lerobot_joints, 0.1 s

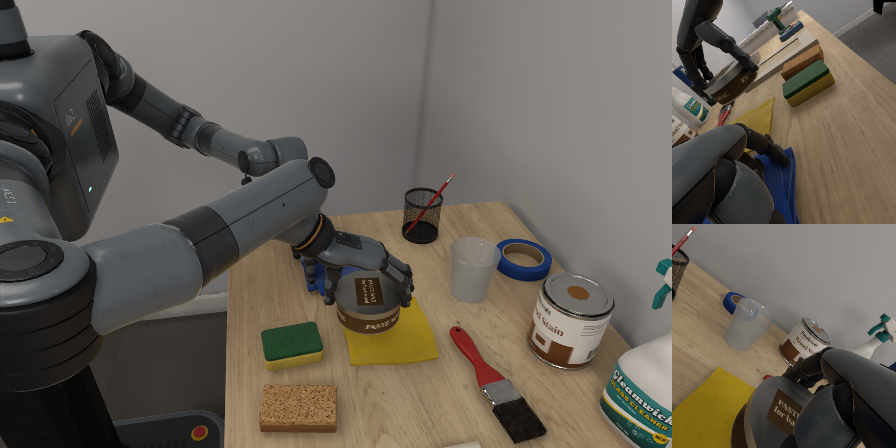R joints 54 82 -59 122 -137 61 -108, 538 -209 114, 15 -2 -99, 98 -9 15, 96, tips 17 -13 122, 29 105 124, 6 107 124, -18 102 121. L joints 25 41 -47 119 55 -59 -10, 462 2 19, 1 -9 -100, -32 94 -8, 50, tips 16 -2 124, 28 -94 125, 6 -44 75, -13 -40 67. Torso joints 730. Camera 392 -789 642, 14 82 -55, 99 -16 0
{"right_j1.pos": 53.6, "right_j2.pos": 82.1, "right_j3.pos": -59.2, "right_j4.pos": 122.1, "right_j5.pos": -137.1, "right_j6.pos": 61.2, "right_j7.pos": -108.2, "right_grip.pos": 100, "right_thumb_x.pos": 17.4, "right_thumb_y.pos": -12.9, "right_thumb_z.pos": 121.5, "right_index_x.pos": 29.0, "right_index_y.pos": 105.3, "right_index_z.pos": 123.5, "right_middle_x.pos": 5.6, "right_middle_y.pos": 107.0, "right_middle_z.pos": 124.2, "right_ring_x.pos": -17.5, "right_ring_y.pos": 102.0, "right_ring_z.pos": 121.3, "left_j1.pos": 24.8, "left_j2.pos": 41.1, "left_j3.pos": -47.2, "left_j4.pos": 119.4, "left_j5.pos": 54.9, "left_j6.pos": -58.6, "left_j7.pos": -10.4, "left_grip.pos": 52, "left_thumb_x.pos": 16.3, "left_thumb_y.pos": -2.0, "left_thumb_z.pos": 123.9, "left_index_x.pos": 27.8, "left_index_y.pos": -93.6, "left_index_z.pos": 125.0, "left_middle_x.pos": 5.6, "left_middle_y.pos": -43.7, "left_middle_z.pos": 74.9, "left_ring_x.pos": -13.1, "left_ring_y.pos": -40.2, "left_ring_z.pos": 66.7, "t1.pos": 729.5}

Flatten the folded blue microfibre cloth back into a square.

{"right_j1.pos": 53.7, "right_j2.pos": 82.1, "right_j3.pos": -59.1, "right_j4.pos": 122.1, "right_j5.pos": -137.0, "right_j6.pos": 61.4, "right_j7.pos": -108.3, "right_grip.pos": 91, "right_thumb_x.pos": 17.2, "right_thumb_y.pos": 6.9, "right_thumb_z.pos": 125.4, "right_index_x.pos": 26.9, "right_index_y.pos": 87.7, "right_index_z.pos": 127.6, "right_middle_x.pos": 4.6, "right_middle_y.pos": 99.0, "right_middle_z.pos": 125.1, "right_ring_x.pos": -16.8, "right_ring_y.pos": 95.3, "right_ring_z.pos": 122.4, "left_j1.pos": 24.3, "left_j2.pos": 40.4, "left_j3.pos": -47.4, "left_j4.pos": 119.1, "left_j5.pos": 52.5, "left_j6.pos": -58.4, "left_j7.pos": -8.2, "left_grip.pos": 67, "left_thumb_x.pos": 15.3, "left_thumb_y.pos": 9.0, "left_thumb_z.pos": 121.9, "left_index_x.pos": 28.2, "left_index_y.pos": -100.2, "left_index_z.pos": 124.2, "left_middle_x.pos": 5.6, "left_middle_y.pos": -43.7, "left_middle_z.pos": 75.3, "left_ring_x.pos": -13.1, "left_ring_y.pos": -40.2, "left_ring_z.pos": 67.1, "t1.pos": 729.5}
